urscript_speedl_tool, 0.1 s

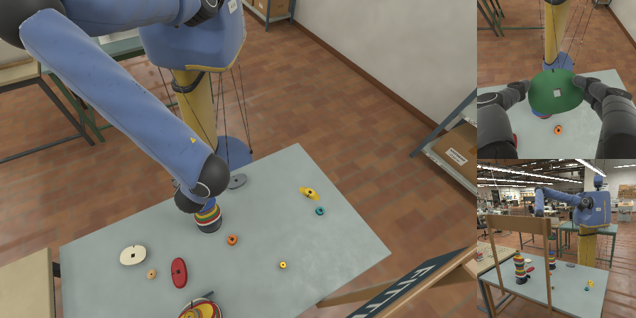R -135 678 416, -8 73 68, 97 -9 21, 86, tips 0 -59 176, 15 39 177, -15 61 178. Base. Camera 1076, -1 82 57, 100 1 0

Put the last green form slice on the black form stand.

speedl(in_tool([-0.034, -0.066, -0.014, 0.00, 0.00, 0.00]), a=5)
rq_move(135)
set_thumb([0.000, 0.000, 0.000])
set_index([0.000, 0.000, 0.000])
set_middle([0.000, 0.000, 0.000])
set_base([0.000, 0.000, 0.00])
